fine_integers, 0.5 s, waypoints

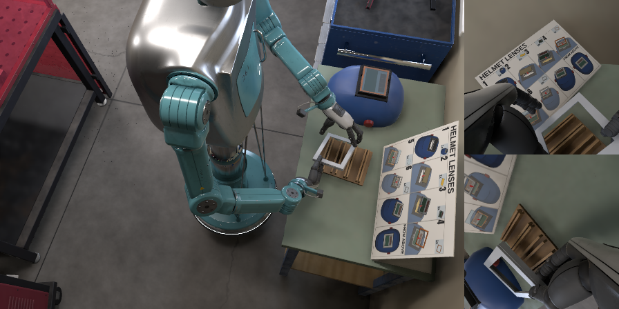R 367 -73 961, 19 98 7, 27 2 -96, 0, tips 15 39 123, 21 52 125, 4 51 125. L 411 -1 1011, 13 -20 -97, -95 24 -17, 96, tips 15 12 123, 21 -104 125, 4 -106 125. Base. Camera 275 -651 2244, -15 38 -91, 97 24 -6
36719,-7271,96141,-15063,-526,-3681,0,1491,3910,12320,2073,5161,12461,359,5144,12463,41148,-89,101089,18860,-24601,3676,9600,1510,1199,12302,2076,-10431,12468,391,-10591,12530,0,0,0

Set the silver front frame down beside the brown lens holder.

36724,-7284,96146,-15074,-560,-3680,0,1989,7596,10226,1846,2918,11227,455,4282,12028,40981,-846,100503,18790,-24522,3844,9600,1524,1131,12343,2076,-10632,12441,397,-10612,12528,-1,-4,0
